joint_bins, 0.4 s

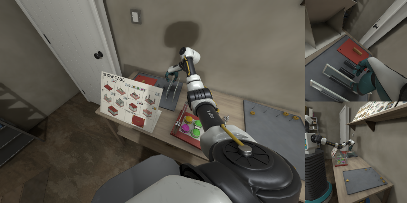R joints 56 35 52 53 -92 -57, 587 -464 145, 0 0 -100, 75 67 0, 24, tips 15 27 125, 24 66 125, 6 66 126, -10 40 66, -22 39 60. Torso joints 359. Base. Camera 77 -41 637, 58 -30 -76, -45 -89 1

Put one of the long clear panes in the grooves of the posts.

127 127 123 128 132 124 56 128 131 127 128 127 128 128 126 127 128 128 128 128 128 128 128 128 128 128
